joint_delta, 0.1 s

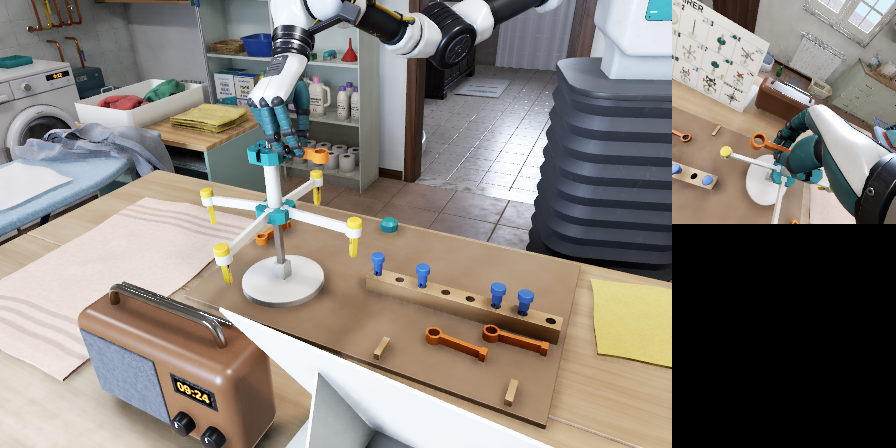R joints 55 47 51 44 -78 -6, 552 -622 282, 8 20 -98, 95 -32 1, 3, tips 15 35 124, 24 53 125, 6 54 125, -10 43 56, -22 41 51. Torso joints 463. Base. Camera 1239 -384 553, -84 -22 -49, -24 97 -4

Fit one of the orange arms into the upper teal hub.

R497500498502505499497t502511496i498494497m500496498r500500500l500500500 B500500500
